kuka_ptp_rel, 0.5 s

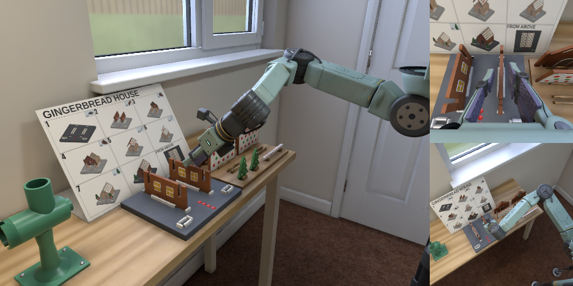R joints 8 104 -95 115 -124 91 104, 690 355 108, 71 6 -70, 9 -100 0, 26. Torso joints 615. Base. Camera 154 910 475, 59 -72 -38, -77 -63 0

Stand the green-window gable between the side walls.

PTP_REL {A1 18.00, A2 1.26, A3 10.24, A4 6.60, A5 7.99, A6 -14.58, A7 -25.70}
